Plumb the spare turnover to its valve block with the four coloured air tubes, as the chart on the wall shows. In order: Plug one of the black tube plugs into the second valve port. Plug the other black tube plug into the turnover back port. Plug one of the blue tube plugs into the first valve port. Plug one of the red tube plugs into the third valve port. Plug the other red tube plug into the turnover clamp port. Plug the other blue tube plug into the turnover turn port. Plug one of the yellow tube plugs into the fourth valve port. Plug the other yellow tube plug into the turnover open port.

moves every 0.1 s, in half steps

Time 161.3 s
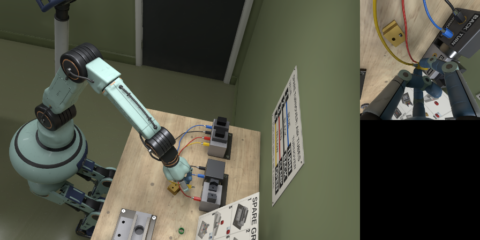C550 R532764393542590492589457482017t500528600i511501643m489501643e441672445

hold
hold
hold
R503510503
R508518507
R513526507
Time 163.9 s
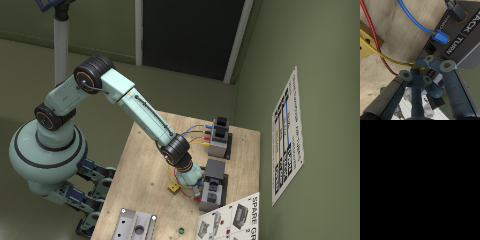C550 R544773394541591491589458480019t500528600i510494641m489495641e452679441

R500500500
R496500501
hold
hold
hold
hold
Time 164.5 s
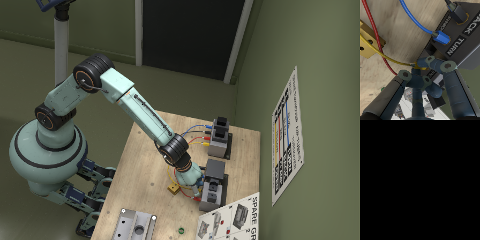C550 R544773394541591491588458481018t500528600i510497642m489498642e451678442

Rt500500502i503504500m497503500
Rt500499500i508505499m492505499
Rt500500499
Ri510506501m490506501
Ri502505504m499505504
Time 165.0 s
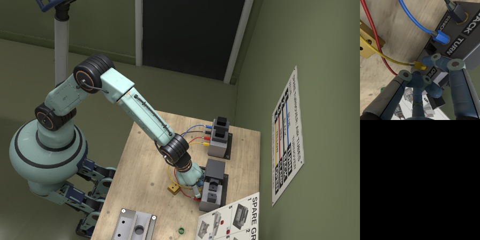C550 R544773394542591491588457481029t500528600i519503641m480504641e451678442

Rt500500501i495503503m505503503
Ri493502502m508501502
Rt500500502i496502503m505501503
Ri498502502
hold
hold
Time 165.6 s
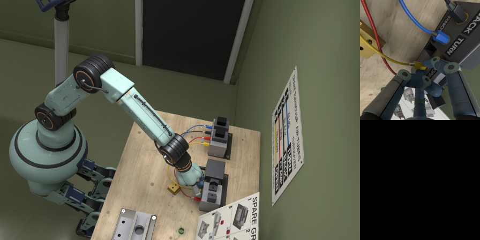C550 R544773394542590491588457481024t500528602i514508646m486507647e451678442

hold
R484500503498498491500
R469502507497498484500
R465504508496498483500
R471506505496498485500
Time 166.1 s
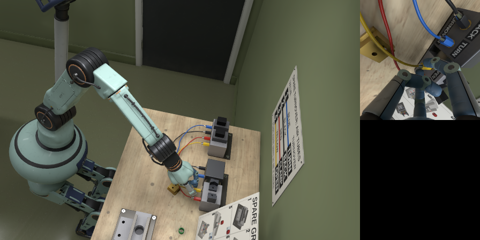C550 R539774396551585490584448483024t500528602i513508646m486507647e446675444

R484506500m501500499
R494504499
R500502500500500500500
hold
hold
hold
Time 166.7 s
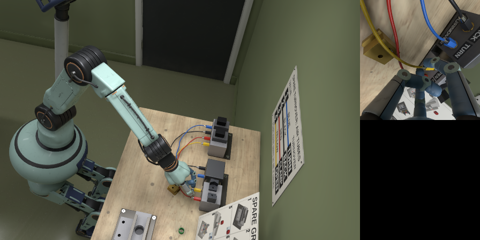C550 R537774396553584489583446484023t500528602i513508646m487507646e444674444

Ri490494498m509495498
Ri487493495m512493495
hold
Ri485492491m514493492
Ri485492491m515493492
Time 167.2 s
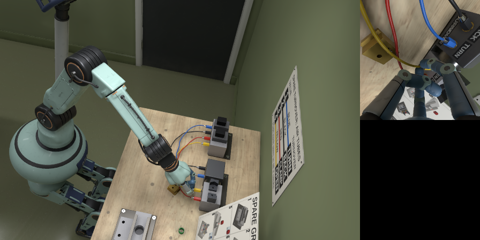C550 R538774396553584489583446484015t500528602i508503645m491503645e444674444

Ri485493491m515494492
Rt500500498i485495491
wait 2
R512498498
R525494496
R531494493
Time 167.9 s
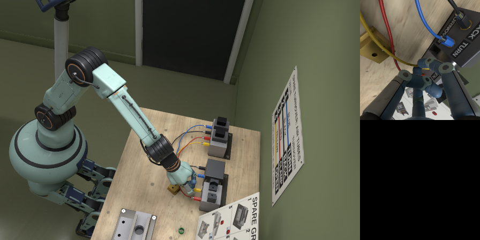C550 R540774395553584489583446483015t500528600i508497643m492496644e446675444

R531494493
R529496495t500500503i485505495m514505496
R525498495t500500502i486508496m513509497
Ri485507495m514507496
R513500497t500500498
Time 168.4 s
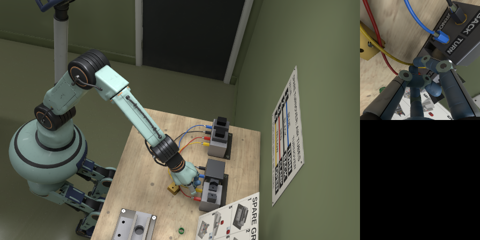C550 R543773395552585490583447483020t500528602i508490641m492490641e448676443

R503502500
R490506503
R483508504
R483506504
R488504502
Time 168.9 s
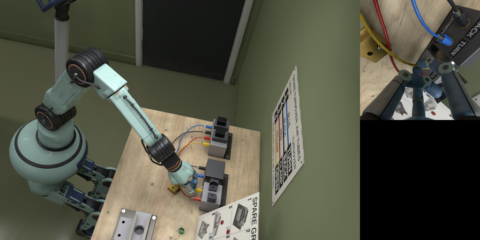C550 R540774395553584489583446484013t500528600i508499644m492499645e446674444

Rt500500502
Ri485496491m514496492
hold
Ri503503499m496503499
Rt500500498i508505499m492505499
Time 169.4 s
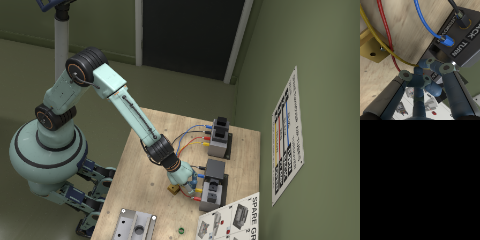C550 R539774395553584489583446484014t500528602i509501644m491501645e445674444

Rm492505500
Ri509505500m491505500
Ri505505502m495505502
Ri502503503m499503502
Rt500500501i499502503m501502502
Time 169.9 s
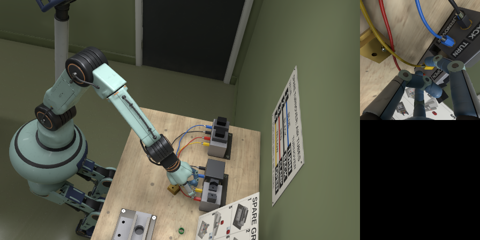C550 R539774395553584489583446483030t500528600i518509645m482508646e445674444

Rt500500502
hold
hold
R493480503
R485458504
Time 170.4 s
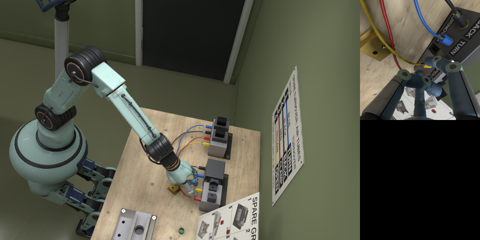C550 R538771396553584489583446483028t500528602i517509647m483509647e444674445

R474438506500500503500
R467430506501500507500
R458432508504500515500
R450438512506500523500
R443444512507500531500
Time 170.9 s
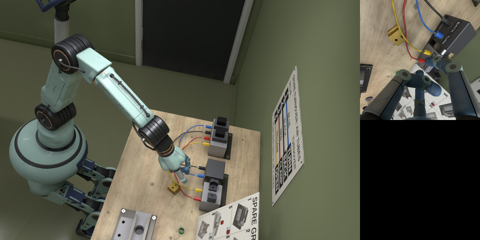C550 R527754398542590492589457482028t500528602i517509647m483509647e434668451

R439448511506500533500
R451462509506500526500
R467476506504500517500
R484490503502500512500
hold
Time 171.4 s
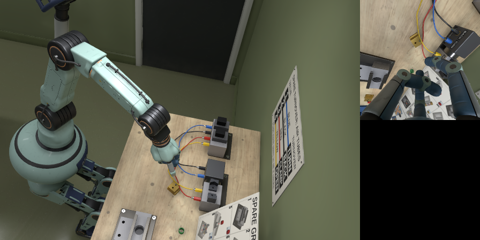C550 R517746400526597494595474481028t500528602i517509647m483509647e431666453

hold
hold
Rt500488521m500501500
Rt500455541i510506500m490507500
Rt500435539i516510500m484510500
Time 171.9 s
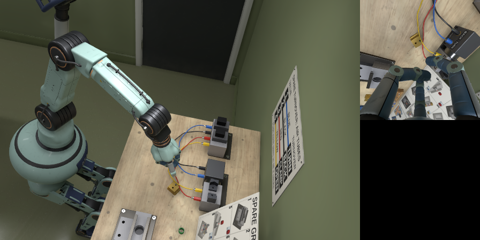C550 R517746400525597495595474481017t500501635i521512647m479512647e432667452

Rt500433522i529517500m477513501
Rt500452507i528517501m471517501
Rt500458501i535520500m464521500
Rt500468499i527516499m470517499
Rt500479498m482510498
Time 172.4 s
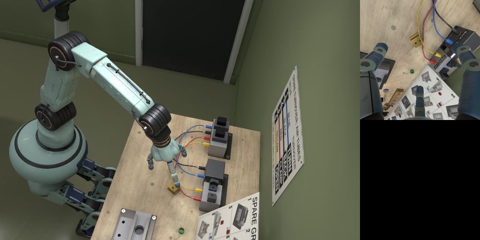C550 R517747400525597495595474481138t500422648i566538648m434538648e432667452

Rt500492498i508504498m492504498
hold
Rt500499500
hold
hold
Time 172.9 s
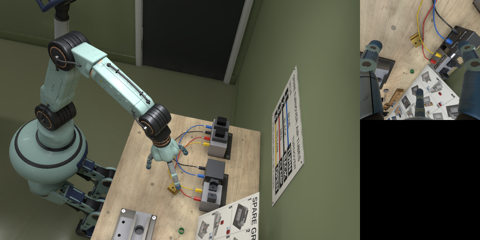C550 R517747400525597495595474481142t500417647i571540647m429540647e432667452

hold
Rt500501500
hold
hold
hold
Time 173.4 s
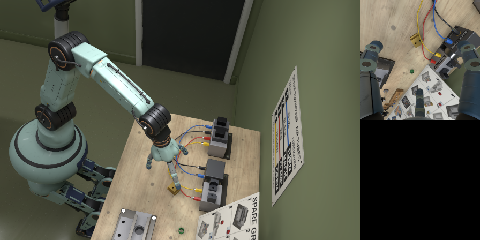C550 R517747400525597495595474481142t500418647i571540646m429541647e432667452

hold
hold
hold
hold
hold
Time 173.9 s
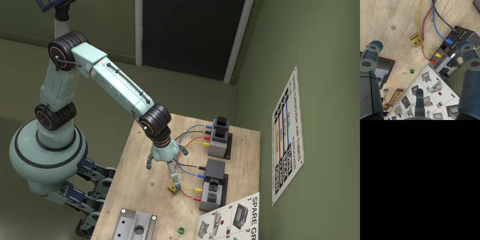C550 R517747400525597495595474481142t500418647i571540646m429541647e432667452

done
